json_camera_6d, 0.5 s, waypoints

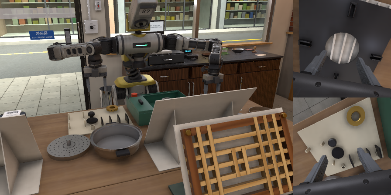R -257 -43 1240, 1 93 36, 99 -5 12, 70. L 389 -23 1430, 1 93 36, 95 -12 28, 69. Base. Camera 564, -1 -93 -36
{"right": {"position": [-0.257, -0.043, 1.240], "rotation": [-0.135, -0.356, 0.925, 0.991, -0.054, 0.123], "gripper": 0.070}, "left": {"position": [0.389, -0.023, 1.430], "rotation": [-0.301, -0.344, 0.889, 0.953, -0.120, 0.277], "gripper": 0.069}, "base": [0.000, 0.000, 0.000]}

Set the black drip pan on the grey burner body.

{"right": {"position": [-0.257, -0.043, 1.240], "rotation": [-0.135, -0.356, 0.925, 0.991, -0.054, 0.123], "gripper": 0.070}, "left": {"position": [0.389, -0.010, 1.435], "rotation": [-0.302, -0.343, 0.889, 0.953, -0.120, 0.277], "gripper": 0.069}, "base": [0.000, 0.000, 0.000]}
